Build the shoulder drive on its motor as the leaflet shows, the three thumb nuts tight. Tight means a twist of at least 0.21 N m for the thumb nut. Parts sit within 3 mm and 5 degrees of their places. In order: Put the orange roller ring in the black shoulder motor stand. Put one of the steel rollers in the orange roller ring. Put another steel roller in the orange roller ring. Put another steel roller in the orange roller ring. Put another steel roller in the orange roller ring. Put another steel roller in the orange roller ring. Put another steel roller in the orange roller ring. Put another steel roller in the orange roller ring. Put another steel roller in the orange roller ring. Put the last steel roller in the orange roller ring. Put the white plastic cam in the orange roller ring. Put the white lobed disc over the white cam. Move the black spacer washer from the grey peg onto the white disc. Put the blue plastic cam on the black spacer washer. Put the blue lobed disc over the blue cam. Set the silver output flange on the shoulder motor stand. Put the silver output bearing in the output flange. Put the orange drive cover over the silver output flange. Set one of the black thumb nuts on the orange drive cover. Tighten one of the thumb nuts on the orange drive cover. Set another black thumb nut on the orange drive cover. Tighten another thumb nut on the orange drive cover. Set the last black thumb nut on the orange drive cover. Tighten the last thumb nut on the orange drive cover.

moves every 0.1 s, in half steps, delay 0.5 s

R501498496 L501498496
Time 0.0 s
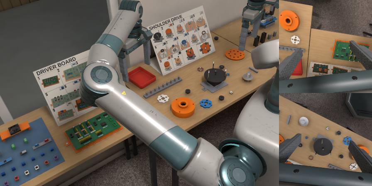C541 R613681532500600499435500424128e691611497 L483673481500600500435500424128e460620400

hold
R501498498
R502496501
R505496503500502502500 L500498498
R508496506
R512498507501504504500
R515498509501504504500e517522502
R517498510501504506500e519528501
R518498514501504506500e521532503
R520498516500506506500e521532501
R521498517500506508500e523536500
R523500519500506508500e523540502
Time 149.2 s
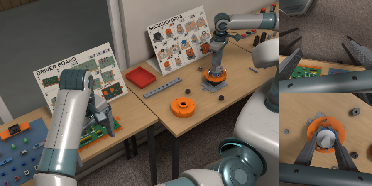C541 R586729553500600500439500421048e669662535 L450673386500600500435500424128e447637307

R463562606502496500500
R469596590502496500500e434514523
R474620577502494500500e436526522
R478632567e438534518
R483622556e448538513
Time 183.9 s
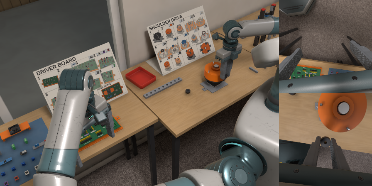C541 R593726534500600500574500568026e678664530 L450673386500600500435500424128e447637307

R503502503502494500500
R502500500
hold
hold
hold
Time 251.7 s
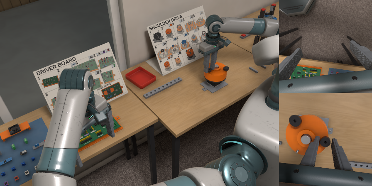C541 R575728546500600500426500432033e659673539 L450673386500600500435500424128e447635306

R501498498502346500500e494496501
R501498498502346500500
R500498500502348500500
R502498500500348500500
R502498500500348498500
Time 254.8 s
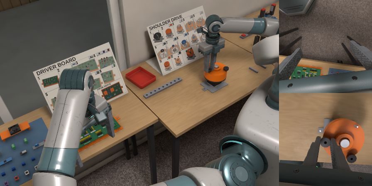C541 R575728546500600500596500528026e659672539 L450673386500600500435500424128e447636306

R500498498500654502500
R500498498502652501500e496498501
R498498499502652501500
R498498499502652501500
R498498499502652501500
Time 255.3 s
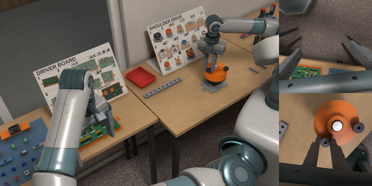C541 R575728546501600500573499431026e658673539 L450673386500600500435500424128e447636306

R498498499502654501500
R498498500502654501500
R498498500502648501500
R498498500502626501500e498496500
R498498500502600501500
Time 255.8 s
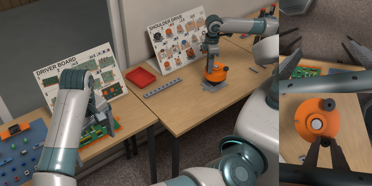C541 R575728546501600499478500402026e658673539 L450673386500600500435500424128e447635306

R498498500502580501500
R500498500502566501500
R500498500502546501500
hold
hold
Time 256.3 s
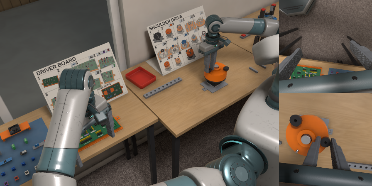C541 R575728546500600499409500459026e658673539 L450673386500600500435500424128e447635306

hold
hold
hold
R498498500502532501500
R498498500502566501500
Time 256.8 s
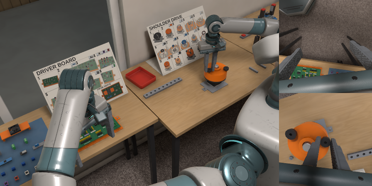C541 R575728546500600500401500488026e659673539 L450673386500600500435500424128e447635306

R500498500502592501500
R500498500500602502500
R500498500500606502500
R500498500500602502500
R500498500500576502500
R500498500500546502500
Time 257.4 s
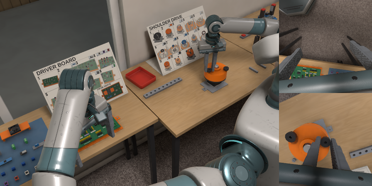C541 R575728546500600500400500507026e658673539 L450673386500600500435500424128e447635306

hold
hold
hold
hold
R500498498502502500510
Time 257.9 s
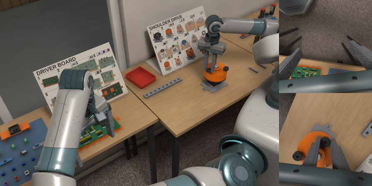C541 R575728546500600500423500564027e658674539 L450673386500600500435500424128e447635306

R500498498502502500507
R500494498500502500504
R502480500
R502462508500496500500
R502446532500478500500
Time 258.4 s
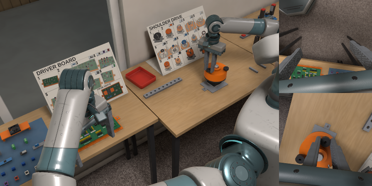C541 R575728546500600500427500568029e658674539 L450673386500600500435500424128e447635306

R501438562500454500500
R500446589500426500500e474486511
R498456608500404500500e470488512
R500468614502390500500e464492513
R499474612502384500500e458490515
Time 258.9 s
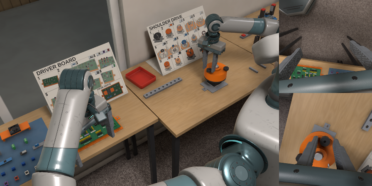C541 R575725547500600500427500568040e658673539 L450673386500600500435500424128e447635306

R500476605502382500500e458482515
R501476601502382500500e456478515
R500478599502382500500e456474513
R500478599504382499500e454468514
R500478599504382499500e448470513
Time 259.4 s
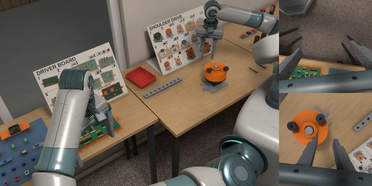C541 R574716565500600499402500520040e652670541 L450673386500600500435500424128e447635306

R500478599504384499500e443466512 Le499500502
R501478601502386500500e435464512 Le499502502
R499476603502390500500e424464511
R498474608502396500500
R500474607504406499500
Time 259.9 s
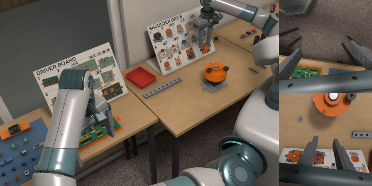C541 R574712585500600499417499444040e644665544 L450672386500600500435500424128e447635306

R501478593504426499500
R501484570504448499500
R501490543504470499500
R501494520
hold
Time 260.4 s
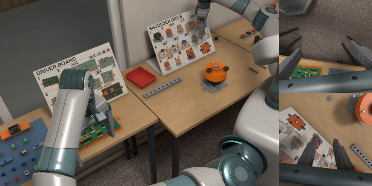C541 R574708605500600498478498402040e629658546 L450673386500600500435500424128e447635306

hold
hold
hold
hold
hold
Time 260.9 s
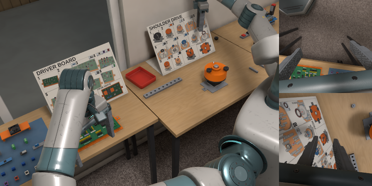C541 R573706617500600499508499400040e618655546 L450673386500600500435500424128e447635306

R501498496
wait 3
B500499500
B500493500
B501481500
B502467501
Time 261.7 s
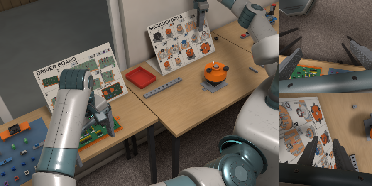C541 R573706617500600500508500400040e618655546 L450673386500600500435500424128e447635306

B502455501
B502446500
B503439500
B503435501
B503433501
B503434501
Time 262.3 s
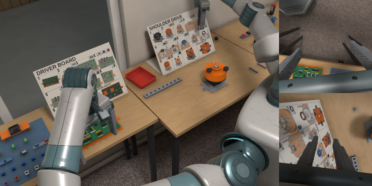C541 R578705623500600501508500400040e625655556 L455673392500600500435500424128e454635316

B503438501
B503445501
B502455500
B501466500
B501478500
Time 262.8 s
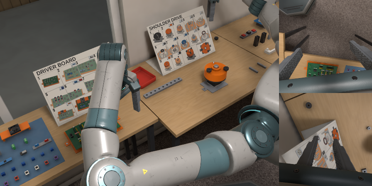C541 R598706650500600500508500400040e645655582 L476673418500600500435500424128e475635341

hold
hold
hold
hold
hold
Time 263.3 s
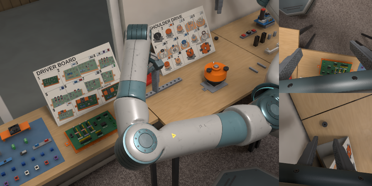C541 R613706669500600500508500400040e658655599 L491672437500600499435499424128e488636358

hold
hold
hold
hold
R503512495500476500500
